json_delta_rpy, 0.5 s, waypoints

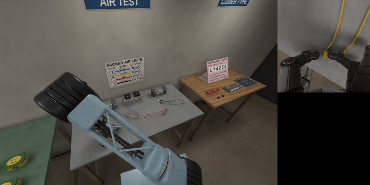R 501 313 14, -4 -10 -99, 80 -59 3, 23, tips 0 -24 158, 30 125 157, 0 22 160, -30 123 159. Base. Camera 22 182 915, 73 -19 -65, -26 -97 0

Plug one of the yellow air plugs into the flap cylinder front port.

{"arm": {"position": {"x": 8.1, "y": -6.7, "z": -6.3}, "rotation": {"roll": 0.0, "pitch": 0.0, "yaw": -3.3}, "thumb": {"thumb_x": 0.0, "thumb_y": 1.1, "thumb_z": 0.1}, "index": {"index_x": 0.0, "index_y": 0.3, "index_z": -0.3}, "middle": {"middle_x": 0.0, "middle_y": 0.0, "middle_z": -0.1}, "ring": {"ring_x": 0.0, "ring_y": 2.9, "ring_z": -2.8}}, "base": {"forward": 0.3, "left": 0.0, "turn_left": 0.0}}
